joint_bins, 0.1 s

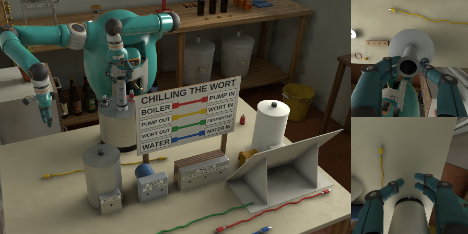R joints 79 99 -79 105 -78 77 18, 391 -454 973, 0 0 -100, -100 -9 0, 21, tips 0 -20 146, 12 19 147, -12 18 146. L joints 120 14 -73 65 -72 99 -14, 404 -129 1122, 1 6 -100, -3 -100 -6, 32, tips 0 25 145, 12 -24 146, -12 -25 146. Torso joints 485. Base. Camera 1815 -509 1877, -76 35 -55, 40 91 2

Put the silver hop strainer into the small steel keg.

128 128 128 128 128 128 128 43 128 128 128 128 128 128 128 128 128 128 128 128 129 128 128 128 36 128 128 128 128 128 128 128 128 128 128 128 128 128
